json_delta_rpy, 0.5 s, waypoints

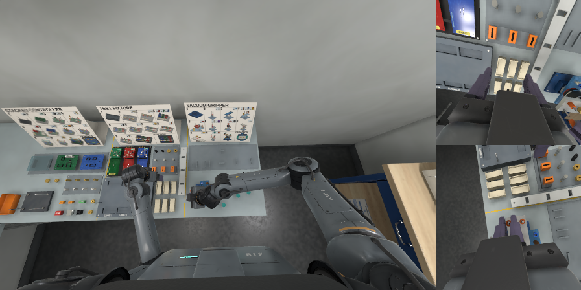R 196 144 187, 0 55 -84, 100 0 0, 12. L 299 349 155, 0 0 -100, 0 -100 0, 71. Base. Camera 212 -2 980, 31 -1 -95, -3 -100 0

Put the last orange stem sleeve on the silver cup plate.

{"right": {"position": {"x": 0.1, "y": -0.9, "z": -5.1}, "rotation": {"roll": 0.0, "pitch": 0.0, "yaw": -0.1}, "grip": 0.00}, "left": {"position": {"x": -0.2, "y": -0.1, "z": -0.3}}, "base": {"forward": 0.1, "left": -0.1, "turn_left": 0.0}}
